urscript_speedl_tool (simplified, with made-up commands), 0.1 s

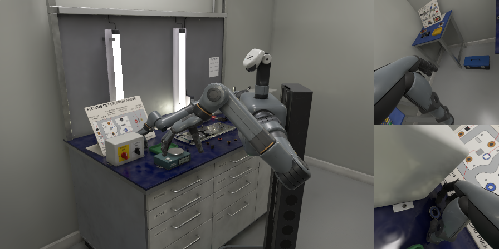R -293 730 1709, -1 100 -1, -100 -1 7, 22, tips 17 19 107, 26 73 109, 6 44 75, -13 40 67. L -12 406 948, 0 100 0, 100 0 -1, 96, tips 17 13 122, 29 -106 123, 6 -107 125, -18 -107 121. Base. Camera 733, 0 32 95, 100 0 0

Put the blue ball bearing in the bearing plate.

right: speedl(in_tool([0.000, 0.000, 0.000, 0.00, 0.00, 0.00]), a=5)
right: rq_move(211)
right: set_thumb([0.000, 0.020, 0.000])
right: set_index([0.000, -0.020, 0.000])
right: set_middle([0.000, 0.000, 0.000])
right: set_ring([0.000, 0.000, 0.000])
left: speedl(in_tool([0.000, 0.000, 0.000, 0.00, 0.00, 0.00]), a=5)
left: rq_move(0)
left: set_thumb([0.000, 0.000, 0.000])
left: set_index([0.000, 0.000, 0.000])
left: set_middle([0.000, 0.000, 0.000])
left: set_ring([0.000, 0.000, 0.000])
set_base([0.000, 0.000, 0.00])
